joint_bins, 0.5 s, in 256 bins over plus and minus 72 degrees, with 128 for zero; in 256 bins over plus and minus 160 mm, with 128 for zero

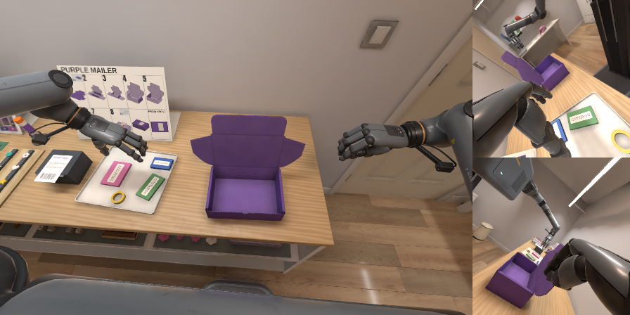R joints 10 50 6 97 123 -92 -71, 475 -268 1063, -1 57 -82, 0 82 57, 0, tips 15 47 122, 24 53 125, 6 52 125, -13 52 121. L joints 60 93 -78 95 140 -63 -97, 480 391 998, 6 -1 -100, 4 100 -1, 96, tips 17 12 122, 29 -105 124, 6 -106 124, -18 -106 121. Torso joints 759. Base. Camera 123 5 1505, 59 5 -81, 8 -100 0

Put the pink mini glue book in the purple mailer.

128 128 128 128 128 128 128 0 127 124 130 128 130 129 128 129 129 128 128 128 128 111 129 75 132 99 101 254 128 128 128 128 128 128 128 128 128 128 128 128 128 128 128 128
